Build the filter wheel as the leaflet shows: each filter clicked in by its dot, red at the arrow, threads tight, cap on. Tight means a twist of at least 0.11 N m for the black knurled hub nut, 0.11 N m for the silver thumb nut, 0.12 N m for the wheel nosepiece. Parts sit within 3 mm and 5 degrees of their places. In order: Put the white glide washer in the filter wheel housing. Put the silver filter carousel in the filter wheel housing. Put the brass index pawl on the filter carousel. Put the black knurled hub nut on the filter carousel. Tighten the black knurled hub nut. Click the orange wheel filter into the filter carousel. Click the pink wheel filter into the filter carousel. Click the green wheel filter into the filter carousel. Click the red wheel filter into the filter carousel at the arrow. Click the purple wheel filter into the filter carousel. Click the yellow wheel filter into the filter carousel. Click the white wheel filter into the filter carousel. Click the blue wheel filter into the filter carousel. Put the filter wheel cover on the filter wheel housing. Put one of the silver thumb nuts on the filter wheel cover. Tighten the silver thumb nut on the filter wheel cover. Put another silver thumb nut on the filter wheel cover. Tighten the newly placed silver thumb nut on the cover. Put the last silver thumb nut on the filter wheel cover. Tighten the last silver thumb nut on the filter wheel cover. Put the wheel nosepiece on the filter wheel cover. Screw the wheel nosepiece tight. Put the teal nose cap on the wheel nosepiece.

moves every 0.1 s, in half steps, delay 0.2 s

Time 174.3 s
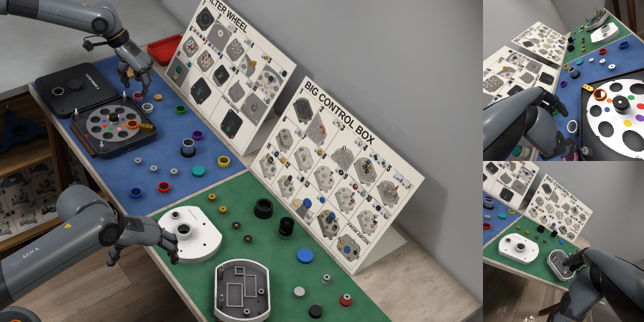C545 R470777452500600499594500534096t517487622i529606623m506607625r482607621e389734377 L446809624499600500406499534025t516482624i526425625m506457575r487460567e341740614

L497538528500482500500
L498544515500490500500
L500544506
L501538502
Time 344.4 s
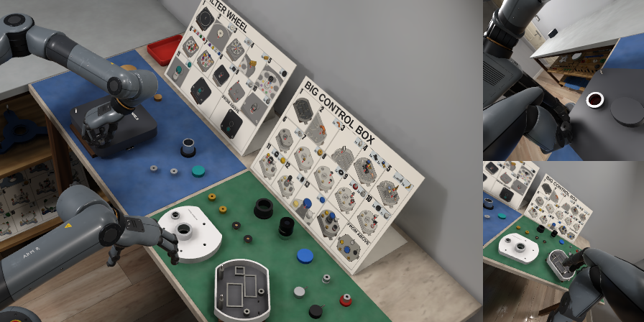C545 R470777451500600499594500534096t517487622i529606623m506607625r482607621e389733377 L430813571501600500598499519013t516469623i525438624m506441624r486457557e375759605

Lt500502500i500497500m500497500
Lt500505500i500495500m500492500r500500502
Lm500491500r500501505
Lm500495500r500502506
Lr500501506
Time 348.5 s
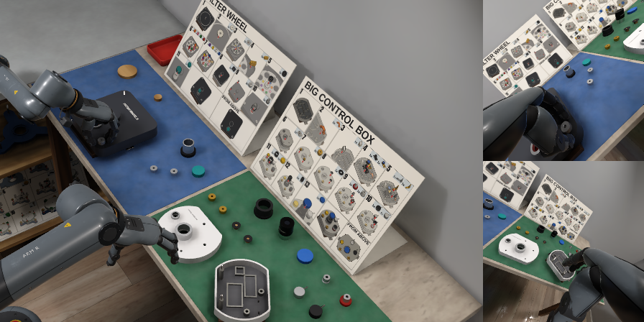C545 R470777452501600499594500534096t517487622i529606623m506607625r482607621e389734377 L428813571499600499416499446027t516475623i525431624m506431624r487460567e335784614

L500500500502482501500
hold
hold
L500500500500500500500
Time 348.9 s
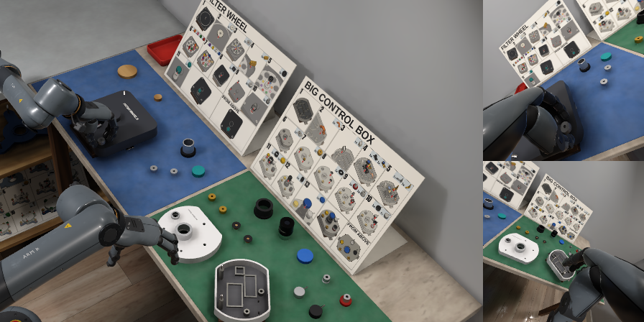C545 R470777452500600499594500534096t517487622i529606623m506607625r482607621e389734377 L429813571499600500431499428027t516475623i525431624m506431624r487460567e345788612

Lt501499500i500499500m500501500
Lt501494500i500505500m500506500
Lt500490500i499510500m500511500
Lt500496500m500505500
Lt500501500i500504500m500505500
Lt500497499i500500499m500501500
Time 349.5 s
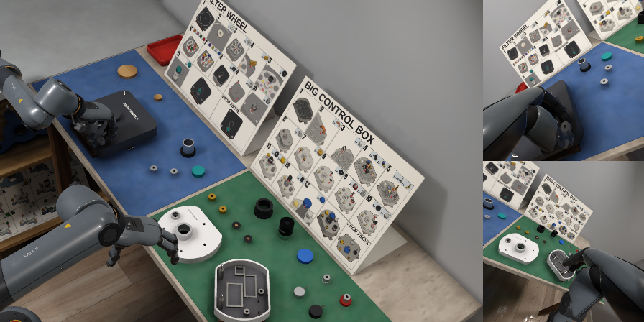C545 R470777452501600499594500534096t517487622i529606623m506607625r482607621e389734377 L429813571499600500431499428017t517470624i525436624m506437625r487460567e345788612

Lt501491498i500502499m500503499r500500498
Lt501487497i500504499m500504498r500500497
Lt501491497i500503499m500503498r500500497
L500498500500508500500t501491498i500505499r500500497
L500498500500520500500m500504499r500500497
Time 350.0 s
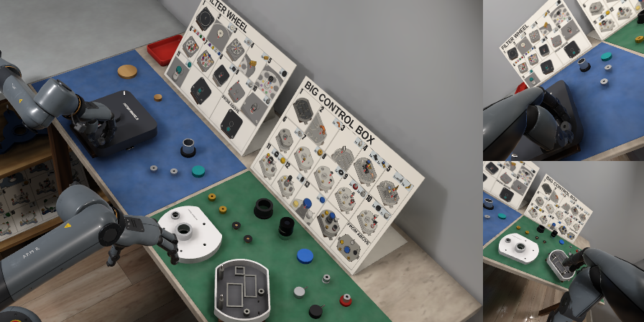C545 R470777451501600499594500534096t517487622i529606623m506607625r482607621e389734377 L428813571499600500431499428013t517468623i525438624m506440624r487460565e345788612

L500498500500538500500r500500497
L498500501500556500500r500500497
L498500501500570500500
L500500500498582501500t501490497i500505498m500504498r500499497
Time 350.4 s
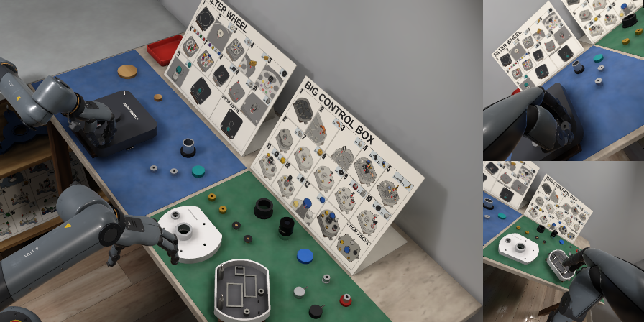C545 R470777452500600499594500534096t517487622i529606623m506607625r482607621e389734377 L428813571499600500420499440012t517468624i525438625m506441625r487460561e340786613

L500500500498588501500t501489497i500506498
L498500501498592499500t501488496i499507498m500505497
L498498501498592499500r500499499
L500498500500590500500e504494501
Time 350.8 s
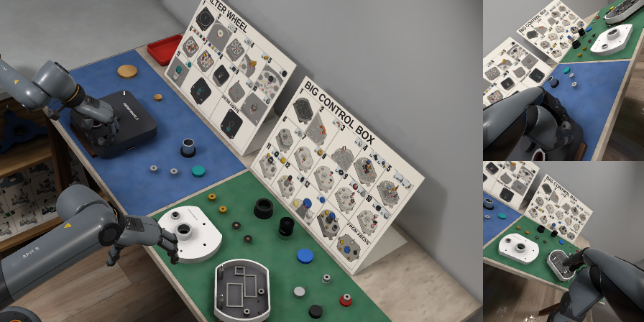C545 R470777452500600499594500534096t517487622i529606623m506607625r482607621e389734377 L428813571498600501400498494012t517468624i525438624m506441624r487459558e327778616

L500498500500590500500t500489497r500499499
L500500500498590501500
L500500500498590501500
L500500500500592500500
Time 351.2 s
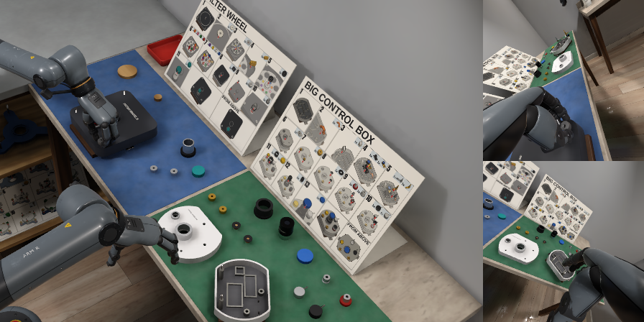C545 R470777452501600499594500534096t517487622i529606623m506607625r482607621e389733377 L428813571499600502419498558011t517467623i525438625m506440624r487458557e327775616

L502500499500592500500
L502500499500592500500
L500500500500592500500
L500500500502590501500
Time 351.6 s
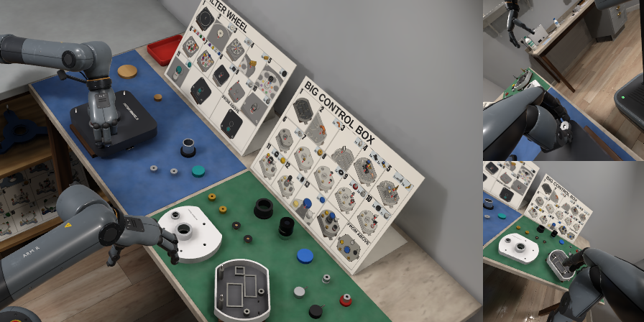C545 R470777452501600499594500534096t517487622i529606623m506607625r482607621e389733377 L429813572500600501474499596011t517467623i525438625m506441624r486458556e341781614

L502500499502590501500e579470484
L502500499500592500500e570438491
L500500500500590500500e563430487
L500500500502588499500e555432482
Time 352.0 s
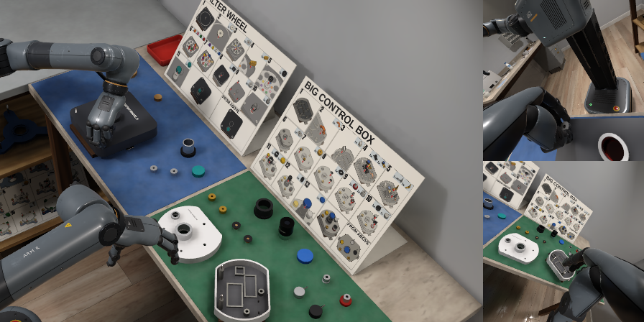C545 R470777452501600499594500534096t517487622i529606623m506607625r482607621e389734377 L429813571501600500541499591011t516468624i525439624m506441624r486458556e359781610

L500500500502582499500e545436483
L500500500502568499500e535446484
L500500500502550499500e523460487
L500500500500536500500m500504499e516470489
